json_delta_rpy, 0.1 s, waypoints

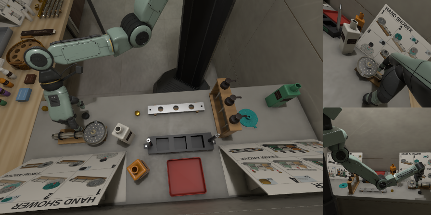R 717 -148 886, 0 -1 -100, 76 65 -1, 56, tips 20 5 149, 19 107 150, 8 52 90, -13 48 80. Base. Camera 676 273 1468, -30 -24 -92, -57 82 -3

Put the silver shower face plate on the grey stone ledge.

{"arm": {"position": {"x": 7.9, "y": 25.7, "z": 2.9}, "rotation": {"roll": 0.5, "pitch": 0.0, "yaw": 2.5}, "grip": 0.32, "thumb": {"thumb_x": 1.0, "thumb_y": 13.4, "thumb_z": -13.5}, "index": {"index_x": 1.1, "index_y": -13.3, "index_z": -13.1}, "middle": {"middle_x": 0.4, "middle_y": 0.4, "middle_z": -0.3}, "ring": {"ring_x": 0.0, "ring_y": -0.2, "ring_z": 0.2}}, "base": {"forward": 0.2, "left": 0.0, "turn_left": 0.0}}
